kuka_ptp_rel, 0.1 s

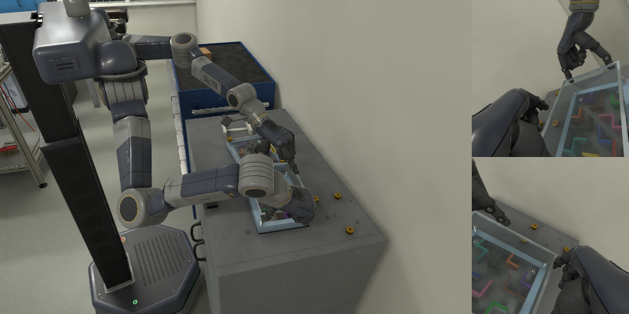R joints 96 52 -46 81 67 -87 -17, 370 -573 74, 6 24 -97, 97 -26 0, 63, tips 17 -8 123, 15 97 126, 6 43 74, -10 40 66, -21 39 60. L joints -39 88 -107 34 101 -22 2, 439 -425 95, 11 -31 -94, -29 90 -33, 64, tips 15 7 124, 15 -100 125, 6 -44 74, -10 -41 66, -21 -39 60. Torso joints 600. Base. Camera 17 -979 643, 36 72 -60, 90 -45 0

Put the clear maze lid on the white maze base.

R: PTP_REL {A1 -0.20, A2 -0.67, A3 0.57, A4 0.02, A5 -0.58, A6 -0.33, A7 -0.66}
R: GRIP(62.3)
L: PTP_REL {A1 0.19, A2 -0.13, A3 -0.35, A4 0.38, A5 -0.28, A6 0.38, A7 0.49}
L: GRIP(48.8)
